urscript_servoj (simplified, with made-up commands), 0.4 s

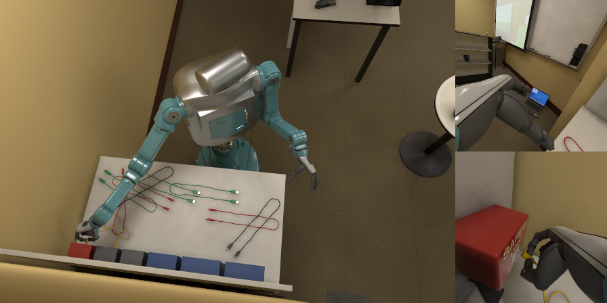R joints 32 46 34 54 -15 -70 85, 364 -830 141, 39 -26 -88, -55 -83 0, 0, tips 19 35 106, 24 54 108, 7 45 63. L joints 11 -1 4 124 10 -69 57, 529 197 192, 53 -62 -58, -76 -65 0, 96, tips 15 12 123, 21 -106 124, 4 -106 125. Torso joints 380. Base. Camera 861 -245 1781, -37 11 -92, 39 92 -4
right: servoj([0.5617, 0.8021, 0.5966, 0.9396, -0.2552, -1.2164, 1.4885])
right: rq_move(255)
right: set_thumb([0.019, 0.035, 0.106])
right: set_index([0.024, 0.054, 0.108])
right: set_middle([0.007, 0.045, 0.063])
left: servoj([0.1954, -0.0153, 0.0715, 2.1558, 0.1721, -1.1993, 0.9940])
left: rq_move(0)
left: set_thumb([0.015, 0.012, 0.123])
left: set_index([0.021, -0.106, 0.124])
left: set_middle([0.004, -0.106, 0.125])
set_torso([0.380])
set_base([0.000, 0.000, 0.0000])

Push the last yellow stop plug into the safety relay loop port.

right: servoj([0.5555, 0.7990, 0.6008, 0.9712, -0.2472, -1.2397, 1.4732])
right: set_thumb([0.023, 0.054, 0.095])
right: set_index([0.023, 0.039, 0.097])
left: servoj([0.1961, -0.0156, 0.0710, 2.1549, 0.1714, -1.1995, 0.9941])
set_base([0.000, 0.000, 0.0006])
